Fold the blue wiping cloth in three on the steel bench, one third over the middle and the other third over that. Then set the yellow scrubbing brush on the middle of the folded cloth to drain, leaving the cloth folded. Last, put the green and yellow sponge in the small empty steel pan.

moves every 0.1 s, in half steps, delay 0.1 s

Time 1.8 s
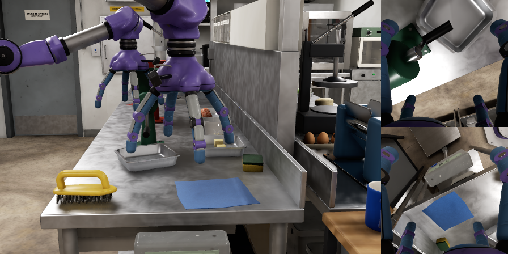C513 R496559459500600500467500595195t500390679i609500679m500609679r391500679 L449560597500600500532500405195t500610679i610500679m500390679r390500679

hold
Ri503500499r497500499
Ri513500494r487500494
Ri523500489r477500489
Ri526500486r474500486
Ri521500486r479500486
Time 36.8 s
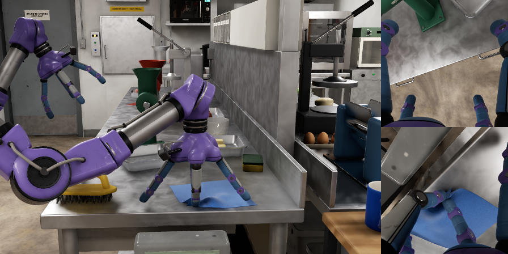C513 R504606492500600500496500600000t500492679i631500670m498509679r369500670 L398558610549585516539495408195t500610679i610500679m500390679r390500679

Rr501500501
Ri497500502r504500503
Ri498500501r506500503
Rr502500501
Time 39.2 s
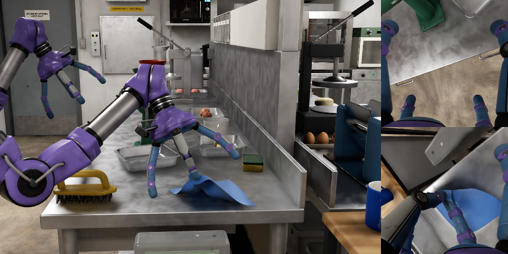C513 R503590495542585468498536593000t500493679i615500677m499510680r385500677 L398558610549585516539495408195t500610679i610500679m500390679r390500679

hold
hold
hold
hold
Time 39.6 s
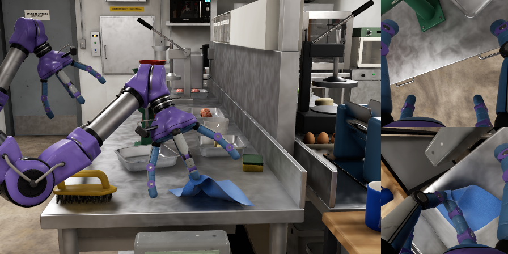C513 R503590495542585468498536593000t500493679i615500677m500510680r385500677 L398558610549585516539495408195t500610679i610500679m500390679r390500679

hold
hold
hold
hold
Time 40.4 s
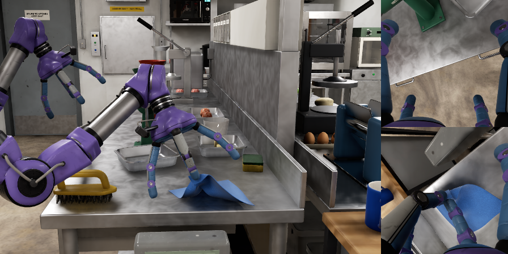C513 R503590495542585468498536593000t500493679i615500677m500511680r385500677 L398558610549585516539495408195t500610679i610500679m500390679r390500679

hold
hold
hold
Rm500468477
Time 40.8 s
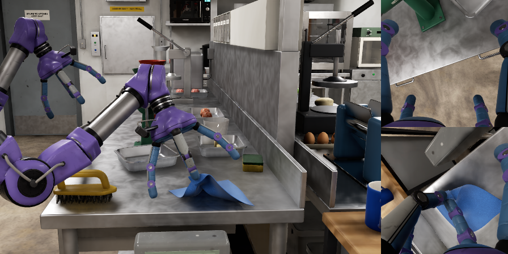C513 R503590495542585468498536593000t500493679i615500677m500511680r385500677 L398558610549585516539495408195t500610679i610500679m500390679r390500679

hold
hold
hold
hold
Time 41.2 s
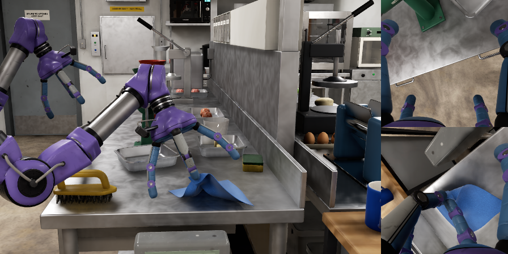C513 R503590495542585468498536593000t500493679i615500677m500511680r385500677 L398558610549585516539495408195t500610679i610500679m500390679r390500679

hold
hold
hold
hold
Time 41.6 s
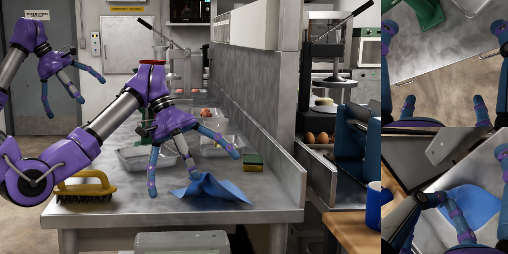C513 R503590495542585468498536593000t500493679i615500677m500511680r385500677 L398558610549585516539495408195t500610679i610500679m500390679r390500679

hold
hold
hold
hold
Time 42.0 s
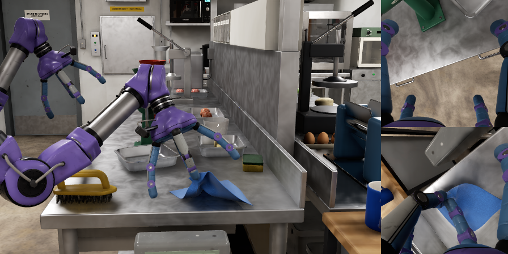C513 R503590495542585468498536593000t500493679i615500677m501511680r385500677 L398558610549585516539495408195t500610679i610500679m500390679r390500679

hold
hold
hold
hold
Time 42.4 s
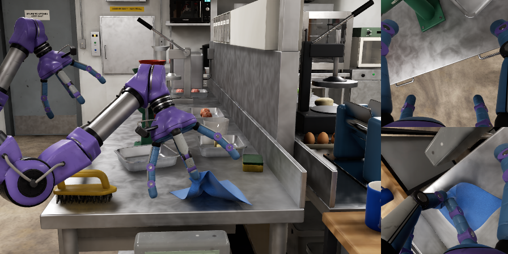C513 R503590495542585468498536593000t500494678i615500677m502511680r385500677 L398558610549585516539495408195t500610679i610500679m500390679r390500679

hold
hold
hold
hold
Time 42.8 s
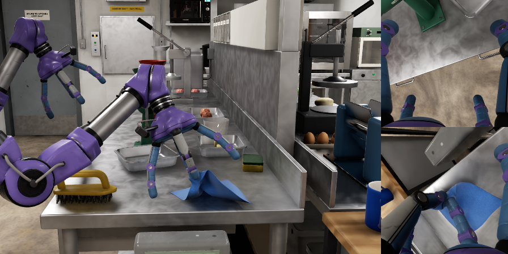C513 R503590495542585468498536593000t500494678i615500677m503511680r385500677 L398558610549585516539495408195t500610679i610500679m500390679r390500679

hold
hold
hold
hold
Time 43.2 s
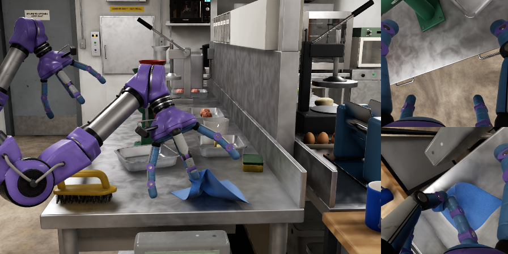C513 R503590495542585468498536593000t500494678i615500677m504511680r385500677 L398558610549585516539495408195t500610679i610500679m500390679r390500679

hold
hold
hold
hold
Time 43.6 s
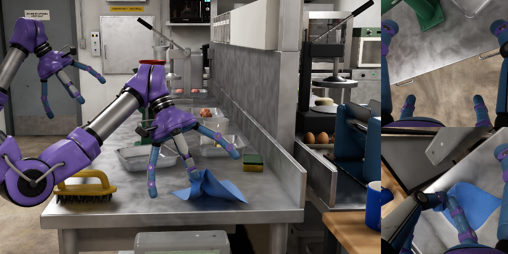C513 R503590495542585468498536593000t500494678i615500677m504511680r385500677 L398558610549585516539495408195t500610679i610500679m500390679r390500679

hold
hold
hold
hold
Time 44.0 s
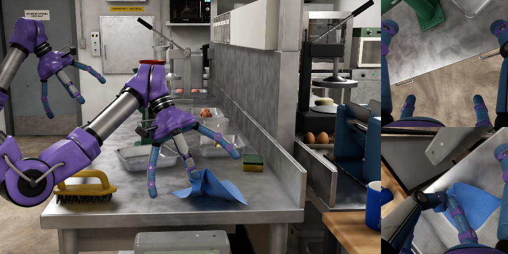C513 R503590495542585468498536593000t500494678i615500677m505511680r385500677 L398558610549585516539495408195t500610679i610500679m500390679r390500679

hold
hold
hold
hold
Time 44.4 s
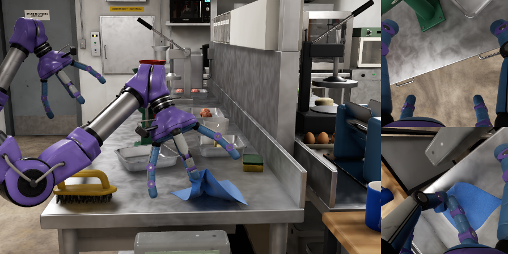C513 R503590495542585468498536593000t500494678i615500677m505510680r385500677 L398558610549585516539495408195t500610679i610500679m500390679r390500679

hold
hold
hold
hold
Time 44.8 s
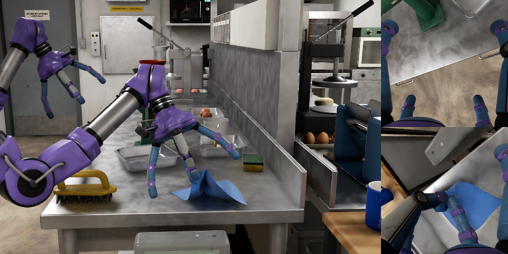C513 R503590495542585468498536593000t500494678i615500677m506510680r385500677 L398558610549585516539495408195t500610679i610500679m500390679r390500679

hold
hold
hold
hold
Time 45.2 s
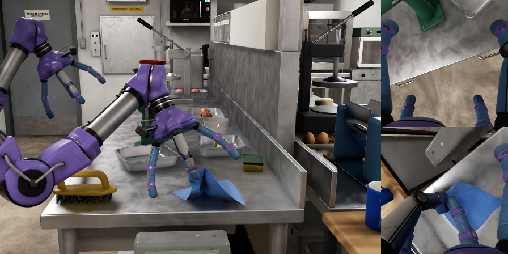C513 R503590495542585468498536593000t500495678i615500677m506510680r385500677 L398558610549585516539495408195t500610679i610500679m500390679r390500679

hold
hold
hold
hold
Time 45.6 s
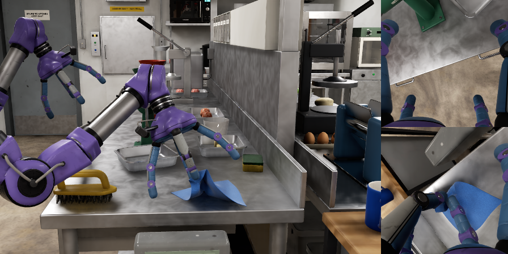C513 R503590495542585468498536593000t500495678i615500677m506510680r385500677 L398558610549585516539495408195t500610679i610500679m500390679r390500679

hold
hold
hold
hold
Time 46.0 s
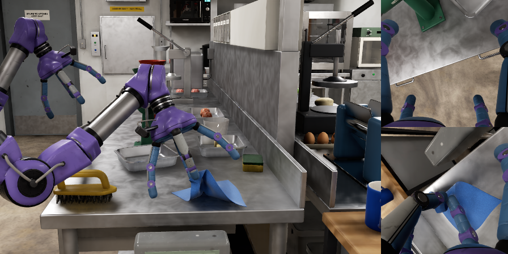C513 R503590495542585468498536593000t500495678i615500677m506511680r385500677 L398558610549585516539495408195t500610679i610500679m500390679r390500679

hold
hold
hold
hold
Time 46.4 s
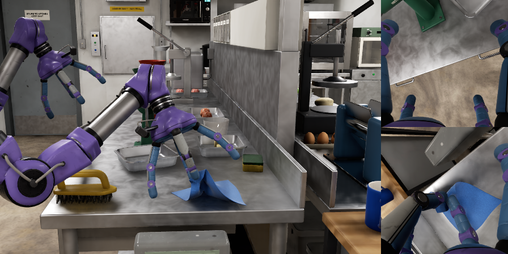C513 R503590495542585468498536593000t500495678i615500677m506511680r385500677 L398558610549585516539495408195t500610679i610500679m500390679r390500679

hold
hold
hold
hold
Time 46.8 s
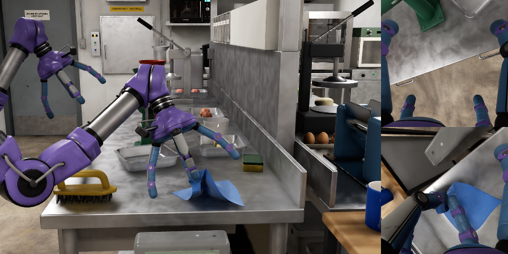C513 R503590495542585468498536593000t500495678i615500677m506511680r385500677 L398558610549585516539495408195t500610679i610500679m500390679r390500679

hold
Rt500518488
hold
hold
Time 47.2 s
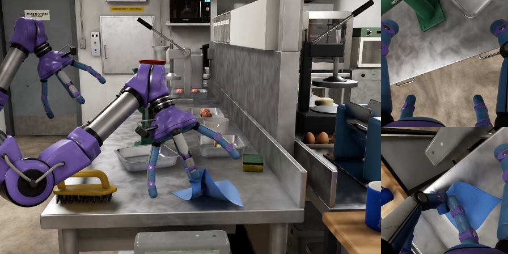C513 R503590495542585468498536593000t500495678i615500677m507511680r385500677 L398558610549585516539495408195t500610679i610500679m500390679r390500679

hold
hold
hold
hold
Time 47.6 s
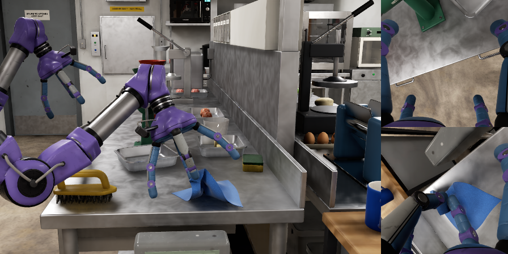C513 R503590495542585468498536593000t500496677i615500677m507511680r385500677 L398558610549585516539495408195t500610679i610500679m500390679r390500679

hold
hold
hold
hold
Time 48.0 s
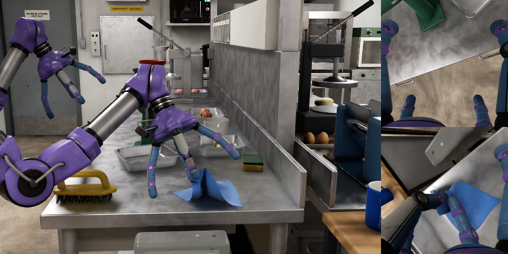C513 R503590495542585468498536593000t500496677i615500677m508511680r385500677 L398558610549585516539495408195t500610679i610500679m500390679r390500679

R490508494511494504500
R479514488523488507500
R473516484526486512500
R472516487525486519500
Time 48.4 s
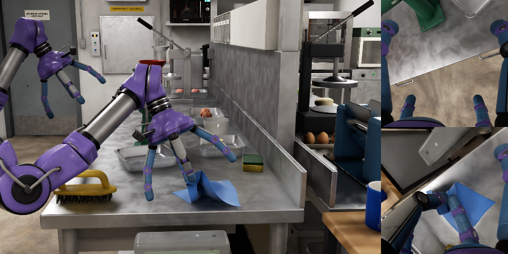C513 R500592494541589479492526596000t500497677i615500677m508511680r385500677 L398558610549585516538495408195t500610679i610500679m500390679r390500679

R473518486521486525500
R475516485517484527500
R476516487516484530500
R477516489513486532500
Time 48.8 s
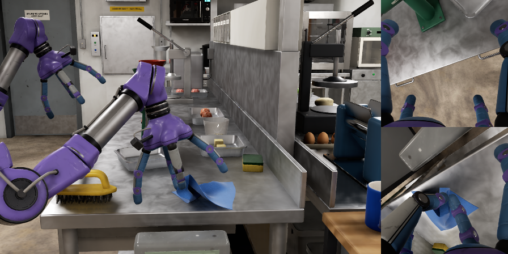C513 R494596492527596496478511597000t500497677i615500677m508511680r385500677 L398558610549585516538495408195t500610679i610500679m500390679r390500679

R479516488509488533500
R480512490507490532500
R488506493505494520500
R496502497502498508500
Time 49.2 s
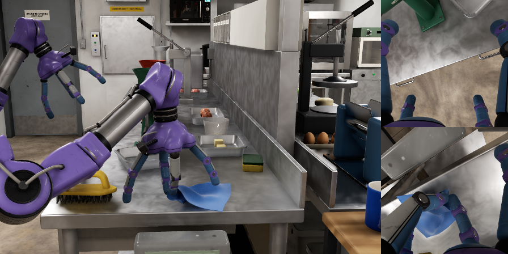C513 R489599490506600503469499595000t500498676i615500677m509511680r385500677 L398558610549585516539495408195t500610679i610500679m500390679r390500679

hold
hold
hold
hold
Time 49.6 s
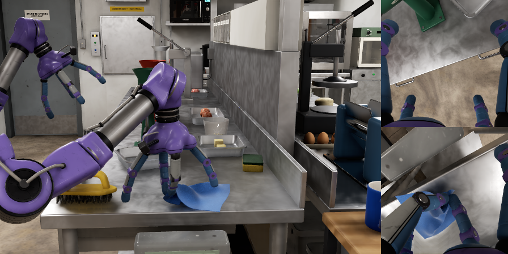C513 R489599490504600504469498595000t500498676i615500677m510512680r385500677 L398558610549585516539495408195t500610679i610500679m500390679r390500679

R499500498502500499500t500511491i503500499m490471479r497500499
R499498498504500498500t500496498i514500494m490488489r486500494
R498494496504500498500t500474505i519500490m490514499r482500490
R496490497t500473504i521500487m490523501r479500487
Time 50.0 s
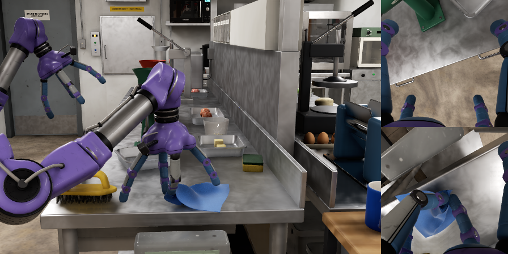C513 R489598489505600505469497595000t500495675i624500673m509511678r376500673 L398558610549585516539495408195t500610679i610500679m500390679r390500679

R491476495504500500500t500480502i516500489m494523502r484500489
R486464493506500499500t500490500i512500490m499513501r488500490
R486460493m500504500
R487464495504498500500i505500496r495500496
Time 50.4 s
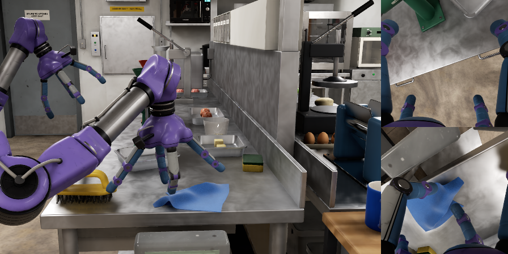C513 R487594488506600508469495595043t500470678i642500661m499532679r358500661 L398558610549585516539495408195t500610679i610500679m500390679r390500679

R495478498r497500497
R499492498500500500500i503500497
Rr495500496
Rr497500497
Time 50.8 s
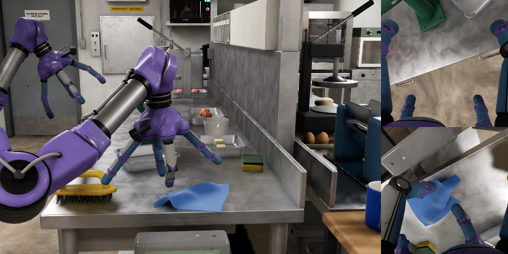C513 R485589488506599509468493595046t500467679i646500658m500533679r359500662 L398558610549585516539495408195t500610679i610500679m500390679r390500679

R501502502500498500500t500494500m500506500
R508506512500490500500t500491500m500509500r495500496
R518510524497482499500r495500496
R528514535495474498500
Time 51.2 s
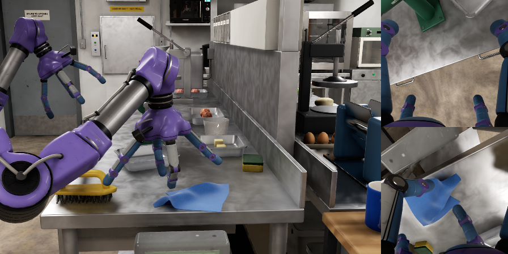C513 R486590489506599509464493593059t500460679i646500657m500539679r358500662 L398558610549586516539495408195t500610679i610500679m500390679r390500679

R532520544495466498500r497500497
R534520548496464495500
R534522548496464495500
R531524541494468496500
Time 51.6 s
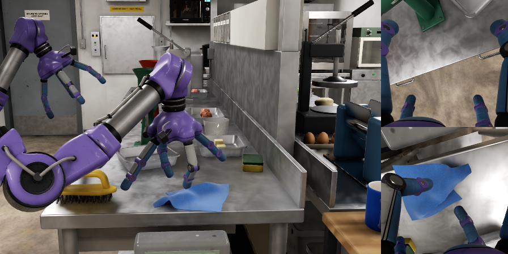C513 R493594499504600507442497582064t500458679i646500657m500542679r355500658 L398558610549586516539495408195t500610679i610500679m500390679r390500679

R524530531495474498500
R514534520494486501500
R507538510493494503500
R504536503495500503500
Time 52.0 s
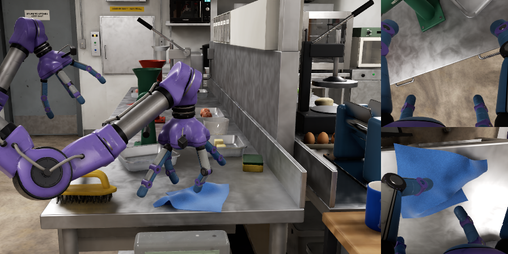C513 R498600504502600503430499572064t500458679i646500657m500542679r354500658 L398558610549586516539495408195t500610679i610500679m500390679r390500679

R500530500495500503500
R500518500
hold
hold
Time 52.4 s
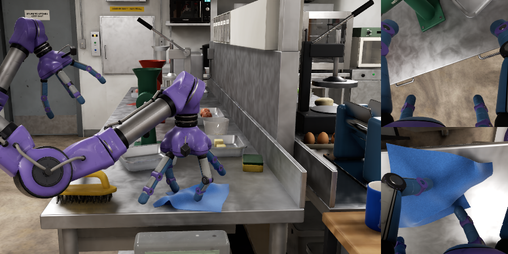C513 R498606505500600500430500571064t500458679i646500657m500542679r354500658 L398558610549586516539495408195t500610679i610500679m500390679r390500679

hold
hold
R500504500
R500506500
R500508500
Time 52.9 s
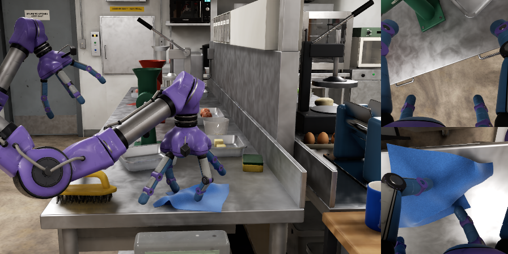C513 R498606504500600500430500571064t500458679i646500657m500542679r354500658 L398558610549585516539495408195t500610679i610500679m500390679r390500679

R500508500
hold
R499508498m500501501
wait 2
R498508501t500485500m500515501
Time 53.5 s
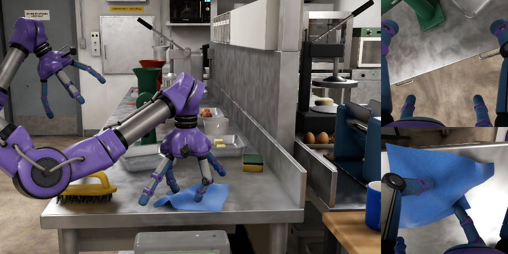C513 R498606505500600500430500571063t500459679i646500657m500541678r354500658 L398558610549585516539495408195t500610679i610500679m500390679r390500679

R498508505t500470499m500531500
R499506507500498500500t500458499m500548499
R500506509500496500500t500451494m500556495
R500508509498496501500t500477498m500547493
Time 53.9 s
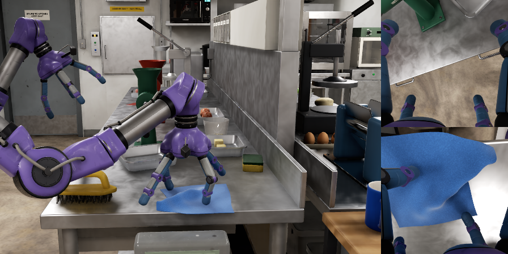C513 R498606506500600501429499570133t500421678i646500657m500575678r354500658 L398558610549585516539495408195t500610679i610500679m500390679r390500679

R498506510498496501500t500498501m500530493
R499502512499494498500t500510504m500498502
R501504511t500510503m500481506
R500506513501496502500t500508502m500478506
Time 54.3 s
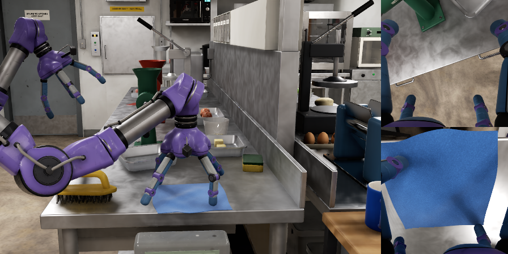C513 R498607507500600499427501568182t500408678i646500657m500610673r354500658 L398558610549585516539495408195t500610679i610500679m500390679r390500679

R500508513502494504500m500486503
R500510513501494502500t500503501i498500502m500486503r502500502
R500510513501494502500t500511501i493500506m500476502r507500506
R501508515501494502500t500521500i492500506m498464500r508500506
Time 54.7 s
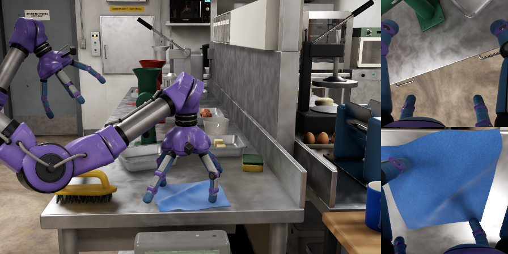C513 R498607510501600499425501566158t500413679i646500658m502591678r354500658 L398558610549585516539495408195t500610679i610500679m500390679r390500679

R501508515500494500500t500521500i492500506m498467499r508500506
R501510515500492500500t500514499i492500506m499480498r508500506
R499508516501492502500t500509499i492500505r508500505
R500506518501494502500i492500505m500499500r508500505
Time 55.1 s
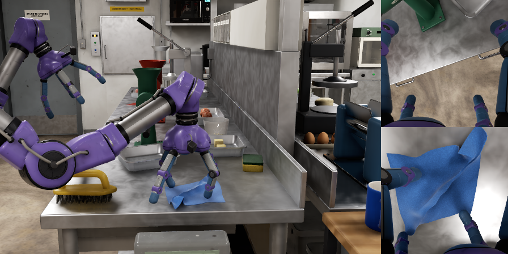C513 R499606514501600499421501561102t500434679i635500666m500556677r366500667 L398558610549585516539495408195t500610679i610500679m500390679r390500679

R500506518503494501500t500509499i492500505m500497500r508500505
R500506518503492501500t500507500i492500505m500498501r508500505
R501506517501492502500t500504500m500500501r505500503
R501508517501494502500t500502501i501500499m499500501r498500499
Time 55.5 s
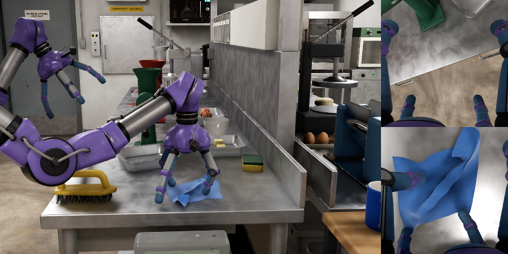C513 R499607517501600500418501557090t500443678i625500673m501553677r376500673 L398558610549585516539495408195t500610679i610500679m500390679r390500679

R501508515501494502500i507500496r493500496
R499508516501494502500i510500494m499501501r490500494
R500508518501494502500i510500494r490500494
R499508516501494502500i508500494r492500494
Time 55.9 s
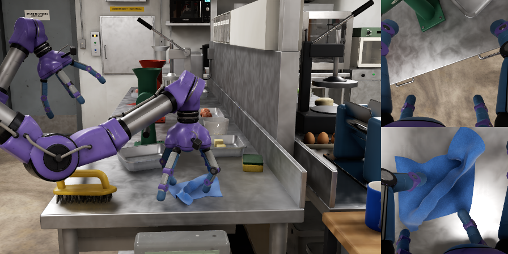C513 R499606520500600499416501554088t500444678i630500670m500552678r370500670 L398558610549585516539495408195t500610679i610500679m500390679r390500679

R500508513503494501500i507500495r494500495
R500508513503494501500i506500496r495500496
R500508513501494502500i504500497
R500508513501494502500i502500498r497500498
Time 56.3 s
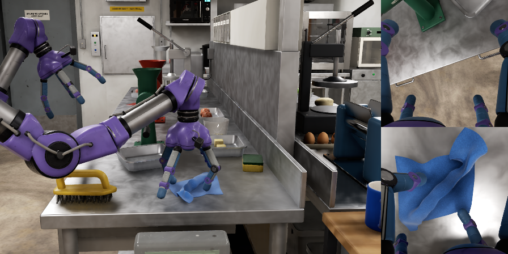C513 R500606524501600500413501549088t500444678i641500662m500552678r359500662 L398558610549585516539495408195t500610679i610500679m500390679r390500679

R499508512501496502500i502500498
R500508509501496502500m500502501r499500499
R499508507r498500498
hold
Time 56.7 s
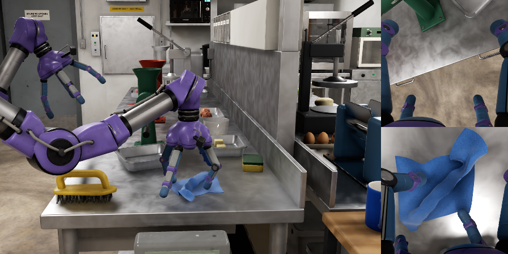C513 R500606526501600500412501547088t500444678i640500663m501552678r358500661 L398558610549585516539495408195t500610679i610500679m500390679r390500679

hold
Ri504500496
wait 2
Rt500497501i503500497m499505501r495500496
R498506501t500485502i503500497m499517502
R498504501t500472501i503500497m499531501
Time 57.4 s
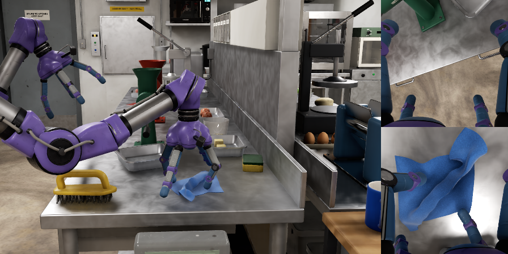C513 R500606526501600500412501547091t500443679i638500664m500554678r356500660 L398558610549585516539495408195t500610679i610500679m500390679r390500679

R499504498t500471500m500532500
Rt500478498i505500496m500528499
Rt500486498i506500495m500520498
Rt500491498m500513498
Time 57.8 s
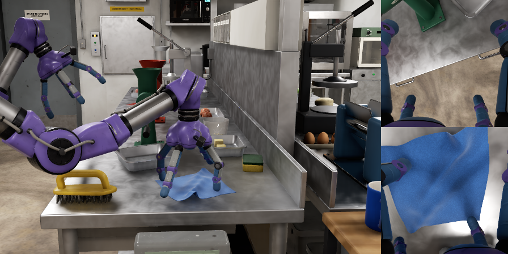C513 R500606526500600500411500547159t500410679i638500665m500589679r354500658 L398558610549585516539495408195t500610679i610500679m500390679r390500679

R500504500t500496499i505500496
R500504500t500499500i505500496m500502500
Rt500506501i506500494m500499501
Rt500515502i503500497m500487503r502500502
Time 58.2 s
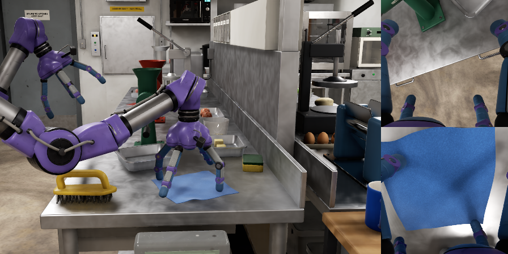C513 R500607526500600500412500547174t500404677i642500662m500598677r354500658 L398558610549585516539495408195t500610679i610500679m500390679r390500679

R500502500t500523502i497500502m500474503r506500505
Rt500527500i492500506m500463501r507500506
Rt500520499m500470499r508500506
R499504498t500512499i492500506m500482499r508500506
